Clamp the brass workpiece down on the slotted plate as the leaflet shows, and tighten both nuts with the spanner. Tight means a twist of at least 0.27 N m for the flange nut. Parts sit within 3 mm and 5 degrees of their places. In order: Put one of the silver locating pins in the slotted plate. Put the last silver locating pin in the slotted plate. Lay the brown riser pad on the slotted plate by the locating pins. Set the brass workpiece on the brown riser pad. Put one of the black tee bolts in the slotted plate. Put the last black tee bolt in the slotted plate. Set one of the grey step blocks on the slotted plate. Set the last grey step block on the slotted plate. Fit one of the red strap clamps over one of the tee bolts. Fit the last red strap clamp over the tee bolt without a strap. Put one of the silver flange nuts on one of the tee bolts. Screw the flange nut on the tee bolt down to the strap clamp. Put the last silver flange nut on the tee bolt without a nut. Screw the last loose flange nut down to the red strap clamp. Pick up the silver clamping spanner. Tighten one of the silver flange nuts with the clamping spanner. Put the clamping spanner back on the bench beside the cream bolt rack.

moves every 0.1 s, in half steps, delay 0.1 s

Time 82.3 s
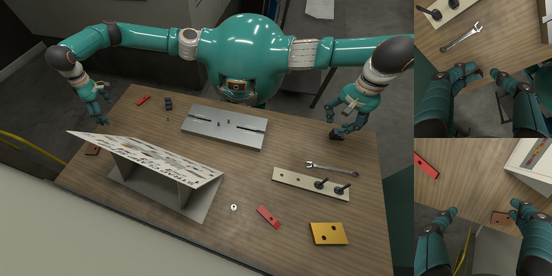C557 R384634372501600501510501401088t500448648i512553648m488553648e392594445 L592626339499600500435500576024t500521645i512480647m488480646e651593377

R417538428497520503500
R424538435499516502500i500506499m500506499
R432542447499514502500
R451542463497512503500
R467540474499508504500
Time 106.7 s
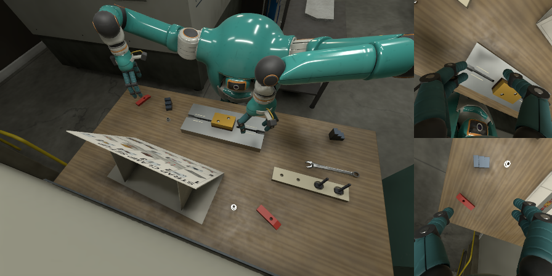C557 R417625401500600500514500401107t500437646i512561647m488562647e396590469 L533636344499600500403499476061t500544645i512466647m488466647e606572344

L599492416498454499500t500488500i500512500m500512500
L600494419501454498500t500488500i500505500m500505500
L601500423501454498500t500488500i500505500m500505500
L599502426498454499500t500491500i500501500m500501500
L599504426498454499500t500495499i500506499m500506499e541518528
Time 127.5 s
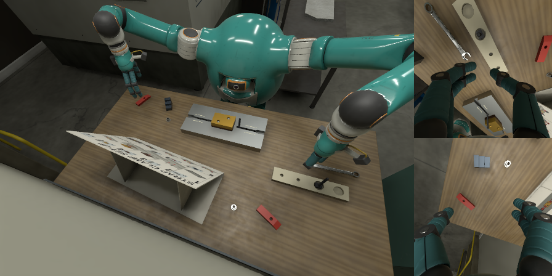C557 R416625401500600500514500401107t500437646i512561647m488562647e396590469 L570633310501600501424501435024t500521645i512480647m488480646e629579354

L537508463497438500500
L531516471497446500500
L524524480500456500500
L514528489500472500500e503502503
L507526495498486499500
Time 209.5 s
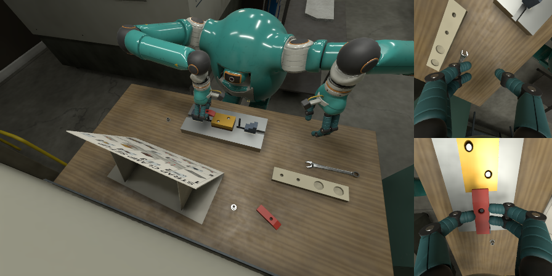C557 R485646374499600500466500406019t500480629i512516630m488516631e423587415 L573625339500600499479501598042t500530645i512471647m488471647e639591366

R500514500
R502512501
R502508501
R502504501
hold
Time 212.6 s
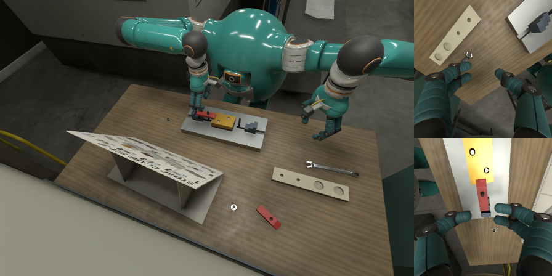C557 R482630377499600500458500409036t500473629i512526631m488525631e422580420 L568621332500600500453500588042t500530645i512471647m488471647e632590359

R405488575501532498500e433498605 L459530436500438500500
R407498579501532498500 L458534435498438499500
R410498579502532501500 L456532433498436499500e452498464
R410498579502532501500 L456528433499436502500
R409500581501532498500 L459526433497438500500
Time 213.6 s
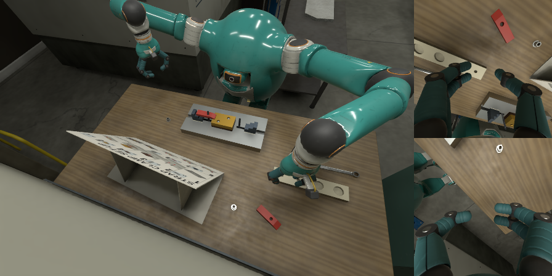C557 R432625419500600500415500448036t500473629i512526631m488525631e400587483 L546636296500600501400500491042t500530645i512471647m488471647e605592339

R432500555500522500500 L459530436497440500500e432506479
R448500542500518500500 L464526443497448500500
R459498531502514501500 L471518450497456500500
R478500518502508501500 L479516462500466500500
R493500505 L486512473500476500500
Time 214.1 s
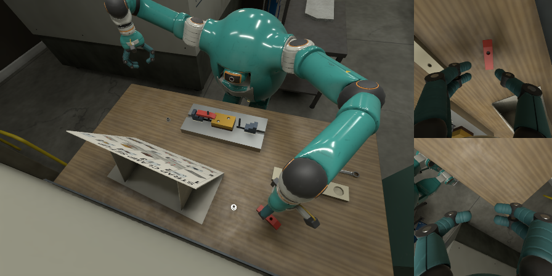C557 R415625433501600500406501466036t500473629i512526631m488525631e405591502 L536643280500600501418501443042t500530645i512471647m488471647e587595334

L493506487497488500500
L498502496497496500500
hold
hold
R500500500 Lt500500501i500499500
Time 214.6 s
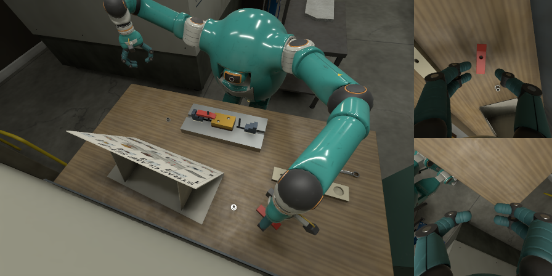C557 R414625434500600500406500467036t500473629i512526631m488525631e405591503 L534645276500600500425500434042t500530645i512471647m488471647e582596333

Lt500507503i500493502m500493502
Lt500517504i500479503m500479503
Lt500534502i500469502m500469502
Lt500537498i500463498m500463498
Lt500528496m500473497
Li500485497m500485497
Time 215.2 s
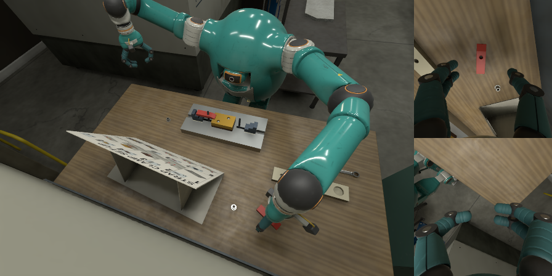C557 R414624434500600500406500467036t500473629i512526631m488525631e405591503 L534645276500600500425500434104t500562649i512441650m488441650e582596333

hold
hold
L500510500t500496500i500504500m500504500
L499518502t500488500i500512500m500512500
L502522501t500488500
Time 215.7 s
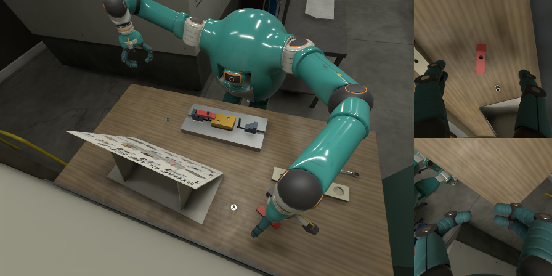C557 R414624434500600500406500467036t500473629i512526631m488525631e405591503 L534646276500600500425500434126t500574646i512427647m488427647e582596333

L502522501t500490499i500510499m500510499
L501524498t500493499i500510499m500510499
L501524498t500494500i500511500m500511500
L500524500t500495500i500511500m500512500
L500522500t500494500i500512498m500512498
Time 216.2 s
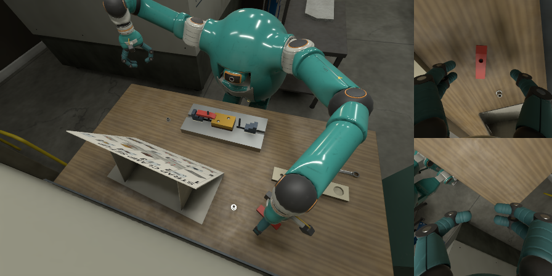C557 R414624434500600500406500467036t500473629i512526631m488525631e405591503 L534652277500600500425500434096t500558646i512445647m488446647e584599332

L498522499t500493500i500511495m500512494
L498520499t500492500i500512488m500513487
L498514499t500491499i500513486m500512486
Lt500491495i500511489m500510490
Lt500491492i500503495m500503496
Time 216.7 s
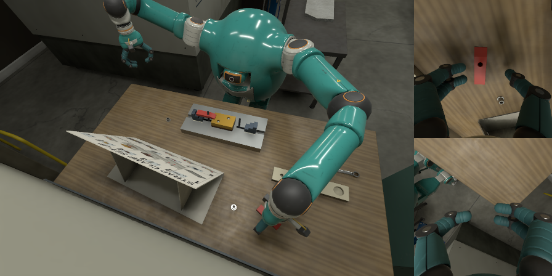C557 R414625434500600500406500467036t500473629i512526631m488525631e405591503 L534657276500600500425500434065t500548645i512466636m488467635e584601332

Lt500490488i500502499m500502499
Lt500488488
Lt500492496i500502500m500502500
Lt500501504i500504499m500504499
Lt500504502i500501500m500501500
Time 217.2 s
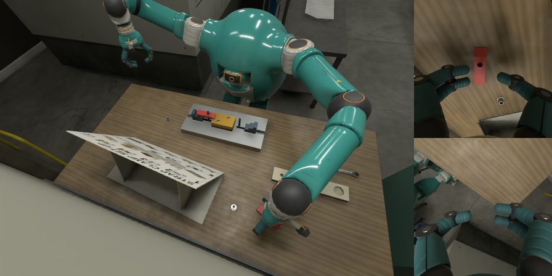C557 R414624434500600500406500467036t500473629i512526631m488525631e405591503 L534657276500600500425500434043t500531631i512471631m488471631e584601332

Lt500499496
L502502501i500499500
L507512508t500496496m500499500
L510522510t500501500i500501500m500501500
L508526506t500499500i500499500m500499500
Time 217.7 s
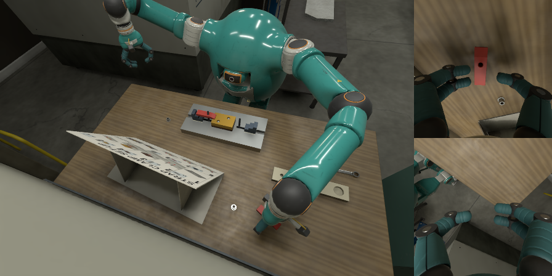C557 R414625434500600500406500467036t500473629i512526631m488525631e405591503 L534658277500600500425500434041t500531630i512472631m488473631e585601332

L503526503t500499500
L502524501i500499500m500499500
L502518501
hold
L500502500
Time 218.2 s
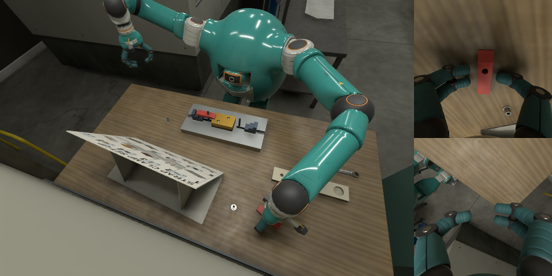C557 R414625434500600500406500467036t500473629i512526631m488525631e405591503 L535664278500600500425500434041t500530630i512472631m488472631e587604332

Lt500498500i500502500m500502500
Lt500495500i500505500m500505500
Lt500495500m500505500
Lt500496500i500505500m500505500
Li500505500m500505500
Lt500498500i500505500m500505500
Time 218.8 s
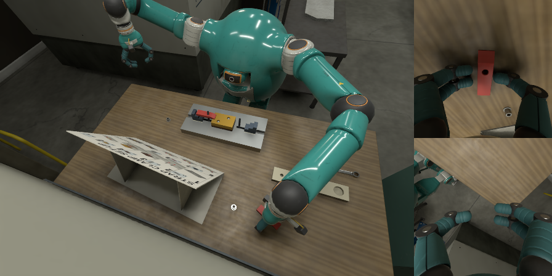C557 R414624434500600500406500467036t500473629i512526631m488525631e405591503 L536665278500600500425500434031t500525630i512477631m488477631e587604332

Lt500497500i500505500m500505500
Lt500497500i500505500m500505500
Lt500501500i500505500m500505500
Li500505500m500505500
Lt500498498i500501499m500501499
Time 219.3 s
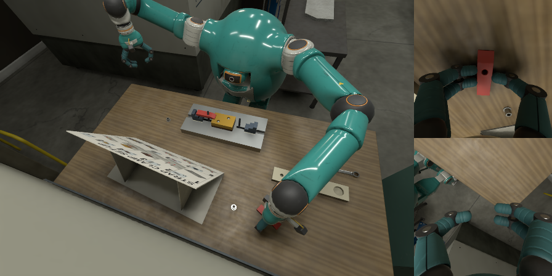C557 R414624434500600500406500467036t500473629i512526631m488525631e405591503 L535665278500600500425500434022t500523630i512484631m488484631e587604332

Lt500494497i500501498m500501498
Lt500492497i500502498m500503498
Lt500493497i500504498m500504498
Lt500493498i500506498m500506498
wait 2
L500480500500504500500t500493497
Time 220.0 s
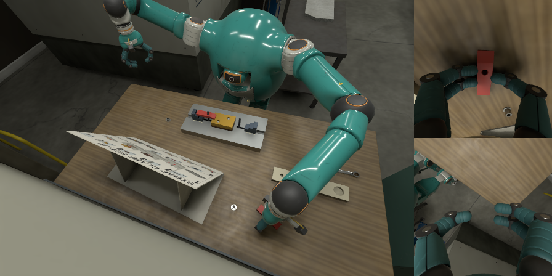C557 R414624434500600500406500467036t500473629i512526631m488525631e405591503 L535665278500600500425500434020t500521629i512484630m488485630e587604332

L501458498500510500500
L500440500500526500500
L497432503500542500500
L497426510500552500500
L496426517500556500500
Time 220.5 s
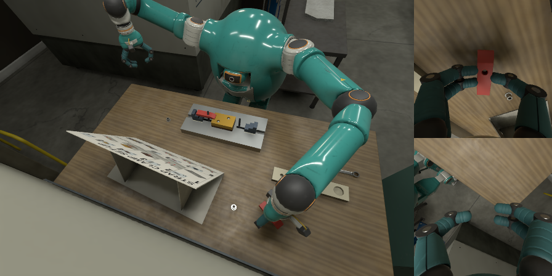C557 R414624434500600500406500467036t500473629i512526631m488525631e405591503 L535654278500600500414500449020t500521630i512484630m488485631e587600332

L495430529500560500500
L492436542500560500500
L488456560500560500500e522472510
L485476573501560498500
L483490581501560498500
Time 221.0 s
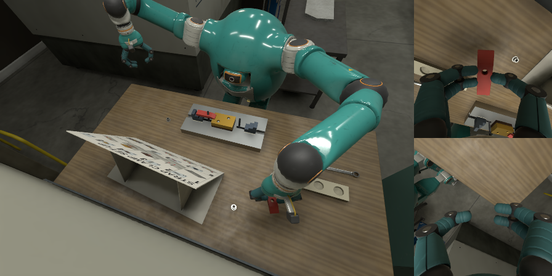C557 R414625434500600500406500467036t500473629i512526631m488525631e405591503 L533637288500600499400500501020t500521630i512484630m488485631e590592335

L482496583502560501500
L483502584502558501500
L483502584503558500500
L485502585503560500500
L486500584502560501500
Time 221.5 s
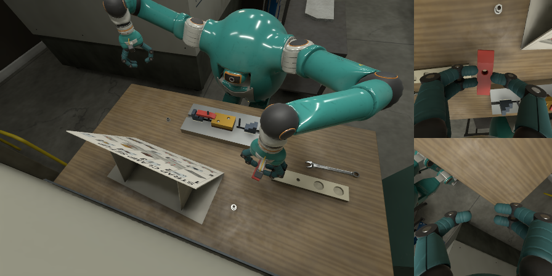C557 R414624434500600500406500467036t500473629i512526631m488525631e405592503 L529636310500600500416500554020t500521630i512484630m488485631e597591337

L484500583500558500500
L483500581501558498500e499492502
L484500580503560500500e494492501
L484500580503560500500e491496498
L487500577502560501500e488496498
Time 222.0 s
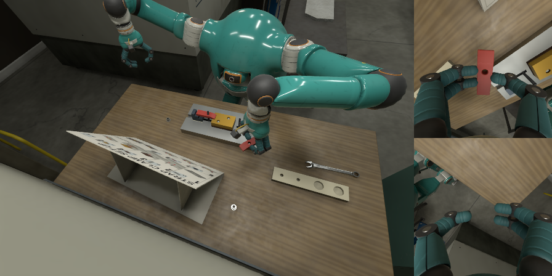C557 R414624434500600500406500467036t500473629i512526631m488525631e405591503 L525636332500600500458500591020t500521630i512484630m488485631e598590338

L489498574502560501500e486494499
L488498575500558500500e480494496
L488500575500558500500e473494496
L487506567503552500500
L488514552503542500500
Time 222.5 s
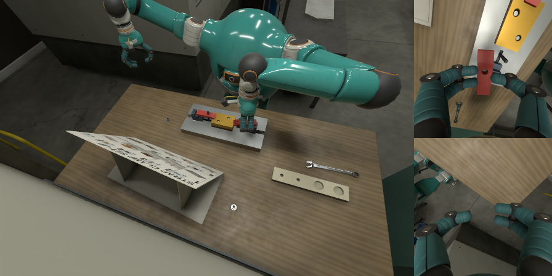C557 R414624434500600500406500467036t500473629i512526631m488525631e405591503 L522636353500600499512501599020t500521630i512484630m488485631e594589337

L494520533500526500500
L499522517500512500500
L502514507
hold
L500500500
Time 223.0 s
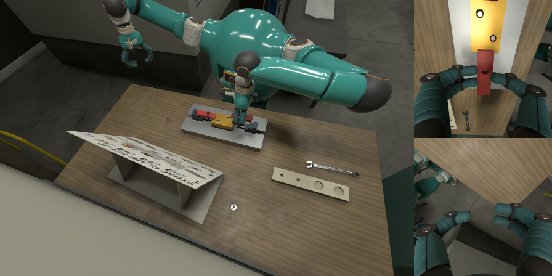C557 R414625434500600500406500467036t500473629i512526631m488525631e405591503 L520641361500600500534500594020t500521630i512484630m488485631e590590335

hold
hold
L503502500
L503506500
L503510500500500497500
L503510500
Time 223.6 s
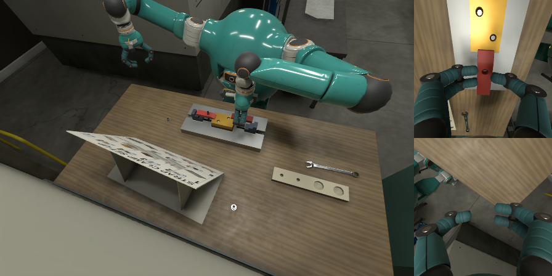C557 R414624434500600500406500467036t500473629i512526631m488525631e405591503 L521642361500600500534500594020t500521630i512484630m488485631e590591335

L503510500
L501510498498500499500
L501510498
L500510500
L500506500
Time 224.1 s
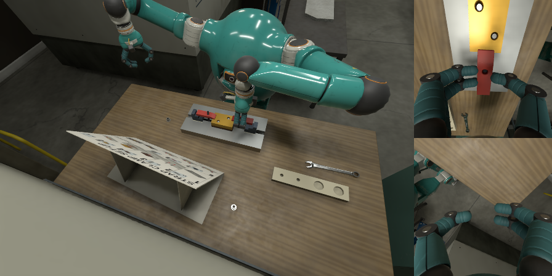C557 R414624434500600500406500467036t500473629i512526631m488525631e405591503 L521645361502600499534500594020t500521630i512484630m488485631e590592335

hold
Lt500494497m500506496
hold
L500500500
L500506500
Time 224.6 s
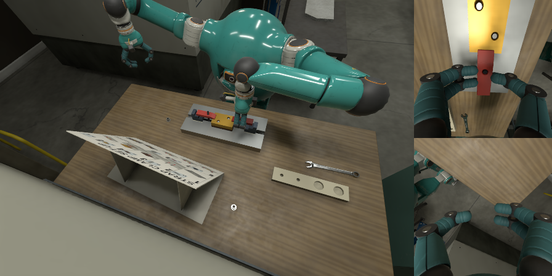C557 R414624434500600500406500467036t500473629i512526631m488525631e405591503 L521646361502600499534500594019t500521630i512485630m488485630e590592335

L500514500
L498516499
L500516500
L500512500
L501508498
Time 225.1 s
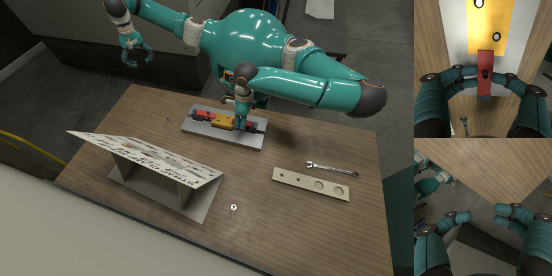C557 R414625434500600500406500467036t500473629i512526631m488525631e405591503 L521649361502600499534500594019t500521630i512485630m488485630e589594334

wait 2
L500502500t500495498i500504498m500504498
Lt500498500i500501500m500502500
Lt500501500i500499500m500499500
Lt500502500i500498500m500498500
Lt500503500i500497500m500497500
Lt500504500i500496500m500496500
Lt500506500i500492500m500492500
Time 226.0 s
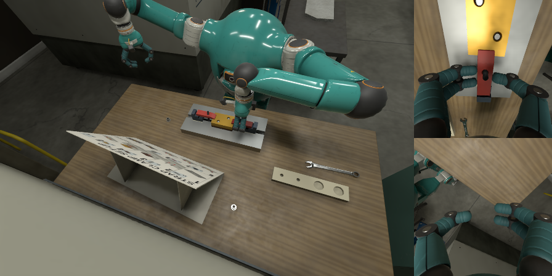C557 R414625434500600500406500467036t500473629i512526631m488525631e405591503 L521650361502600499534500594024t500524630i512483630m488483630e589595334

Lt500503500i500493500m500493500
hold
Lm500497500
Li500499500
hold
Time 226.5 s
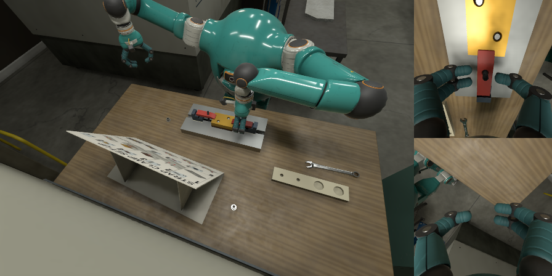C557 R414624434500600500406500467036t500473629i512526631m488525631e405591503 L521650361502600499534500594037t500528629i512475630m488474630e589595334

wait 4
L500474500e501482506
L498448499t500496500i500503500m500503500e501472508
L498436499500494500500t500497500i500501500m500502500e500468510
L500440497500486500500t500497500i500502500m500503500
L499452482500470500500t500499499
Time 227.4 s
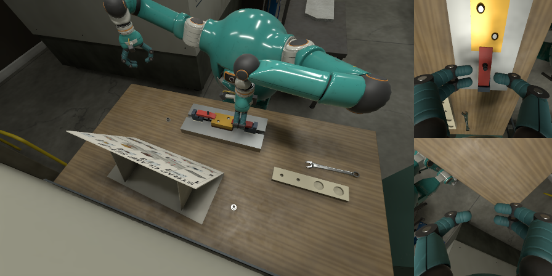C557 R414624434500600500406500467036t500473629i512526631m488525631e405591503 L521641361502600499532500595033t500525630i512476630m488475630e590590335

L502468463500454500500t500499500
L503482448500444500500t500499499i500502499m500502499
L505490440500438500500t500501500i500500501m500500501
L506498435500436500500t500500501m500500501
L507500434500436500500t500500501i500500501e519498505
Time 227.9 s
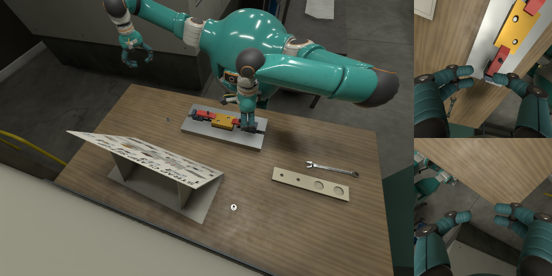C557 R414625434500600500406500467036t500473629i512526631m488525631e405591503 L521633350502600500490500599029t500524629i512477630m488478630e593587337

L505502437500436500500
L502502437497436500500
L500504436497438500500
L500502436500438500500
L498498436500436500500
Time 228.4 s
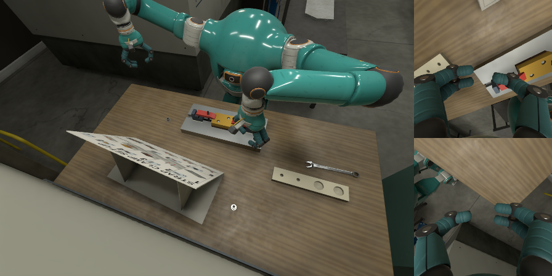C557 R414624434500600500406500467036t500473629i512526631m488525631e405591503 L522633333501600501435500576030t500524630i512477631m488477631e595588337

L492496437498436499500e486494499
L485496439497438500500
L481498444497438500500
L480502442498436499500
L479502440498436499500
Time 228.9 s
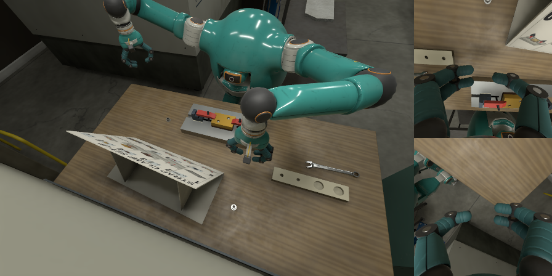C557 R414624434500600500406500467036t500473629i512526631m488525631e405591503 L520633316500600501404500527030t500524630i512477631m488477631e590588336

L478500438497438500500
L477498440499438502500
L475500441499436502500
L477506440498436499500
L479514440498438499500
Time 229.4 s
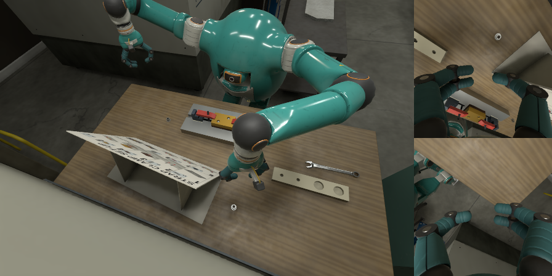C557 R414624434500600500406500467036t500473629i512526631m488525631e405591503 L514633300500600502405500468030t500524630i512477631m488477631e578589335

L481522444497438500500
L484536453497436500500e459510500
L486550466498436499500
L489558476498438499500
L491562485498438499500
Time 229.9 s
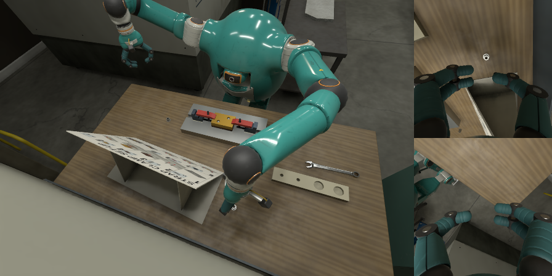C557 R414625434500600500406500467036t500473629i512526631m488525631e405592503 L509641287500600501440501420030t500524630i512477631m488477631e565592334

L495556493499444502500
L497548500499454502500
L500538500500470500500
L498528499500486500500
L500516500
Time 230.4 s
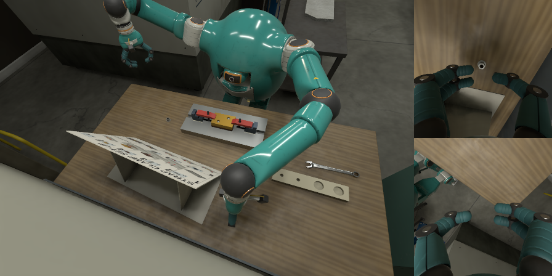C557 R414624434500600500406500467036t500473629i512526631m488525631e405592503 L508655285500600500481500402030t500524630i512477631m488477631e564598333

L500506500
hold
L500500500500500500500
L500500500500498500500
L502504501500486500500
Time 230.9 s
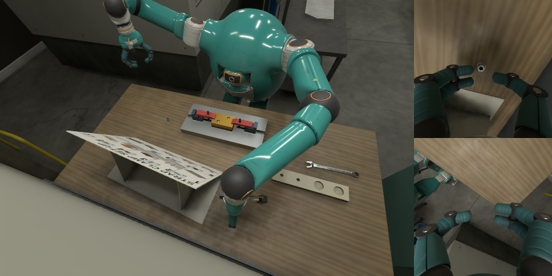C557 R414624434500600500406500467036t500473629i512526631m488525631e405591503 L507657285500600500484500401030t500524630i512477631m488477631e565599333

L502508504500472500500
L503512503500466500500
L503512503500464500500
L502512501500464500500
L500512500500464500500
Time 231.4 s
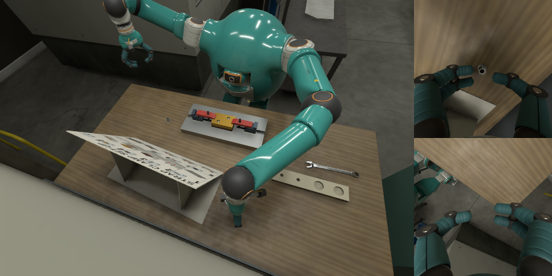C557 R414625434500600500406500467036t500473629i512526631m488525631e405592503 L508659285500600500511500401030t500524630i512477631m488477631e566600332

L500516500500470500500
L500518500500478500500
L500518500500488500500
L500516500
L500510500
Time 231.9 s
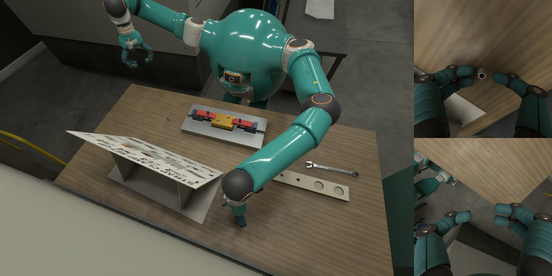C557 R414624434500600500406500467036t500473629i512526631m488525631e405592503 L508664285500600500531500405030t500524630i512477631m488477631e566601332

L500504500
hold
Lt500495500i500506500m500506500
hold
Li500506500m500506500
Lt500497500i500506500m500506500
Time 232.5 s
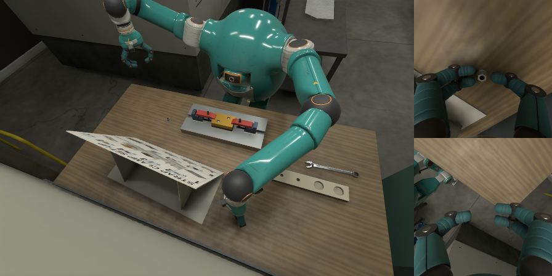C557 R414624434500600500406500467036t500473629i512526631m488525631e405592503 L508665285500600500531500405023t500520630i512481631m488481631e566602332

Li500506500m500506500
Lt500497499i500506499m500506499
Lt500496499i500506499m500506499
Lt500496500i500505500m500506500
Lt500496500i500505500m500505500
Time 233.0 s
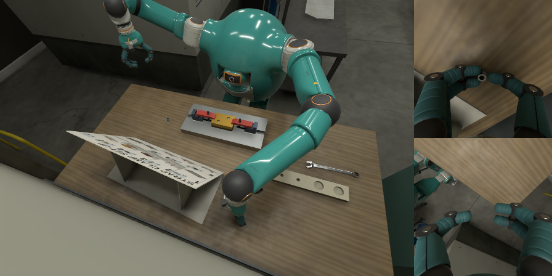C557 R414624434500600500406500467036t500473629i512526631m488525631e405592503 L508665285500600500531500405010t500516629i512489631m488489631e566602332

Lt500496500i500505500m500505500
Lt500500499i500501499m500501499
Lt500498498i500501498m500502498
hold
Lt500496498i500503499m500503498
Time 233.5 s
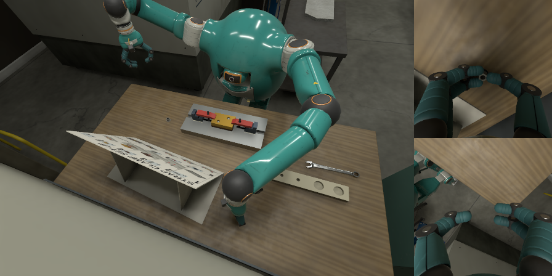C557 R414624434500600500406500467036t500473629i512526631m488525631e405592503 L508665285500600500531500405004t500514629i512493630m488493631e566602332

hold
hold
L500476500t500497499
L502448501500498500500
L502418507500494500500
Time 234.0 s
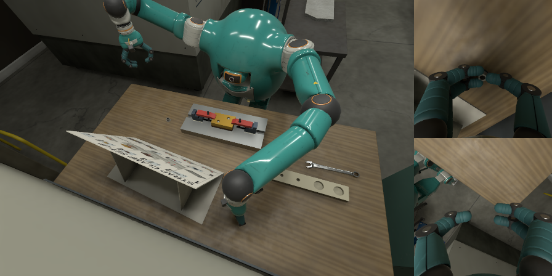C557 R414625434500600500406500467036t500473629i512526631m488525631e405592503 L508663285500600500531500405003t500513629i512493631m488493630e566601332

L506400515500492500500
L509396533500490500500
L516406557501490498500
L527442581501490498500e568454514
L537478597500492500500
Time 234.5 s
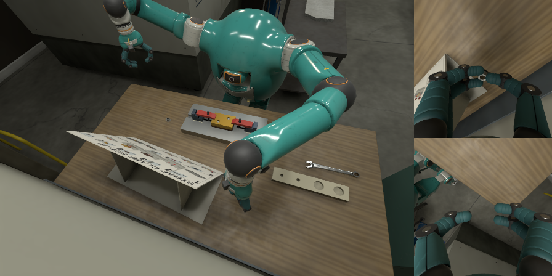C557 R414625434500600500406500467036t500473629i512526631m488525631e405591503 L510638292500600500538500407003t500513629i512493631m488493630e571589335

L544494605500492500500
L543496609503490500500
L529498616503490500500
L514504622503490500500
L500506624503490500500e518482512
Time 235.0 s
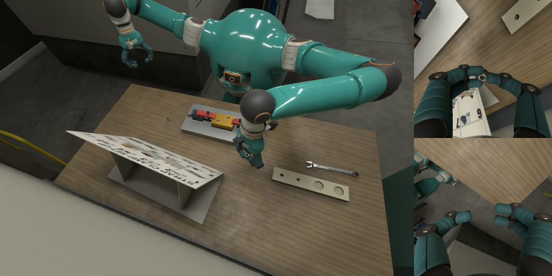C557 R414625434500600500406500467036t500473629i512526631m488525631e405591503 L520635321500600499545499411003t500513629i512493631m488493630e593583339

L493506623503490500500e500478510
L489504612503490500500
L486506597503492500500
L488510578503494500500
L492514561503494500500
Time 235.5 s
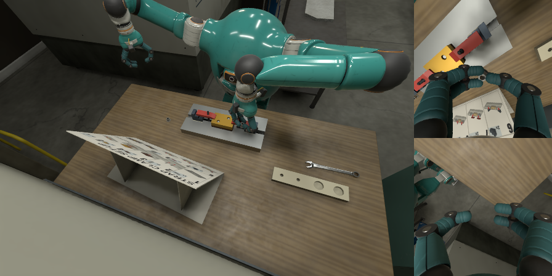C557 R414624434500600500406500467036t500473629i512526631m488525631e405591503 L519636351500600499553500415003t500513629i512493631m488493630e593578341

L497518539
L499522520
L501518508500500500500
L500508503
hold
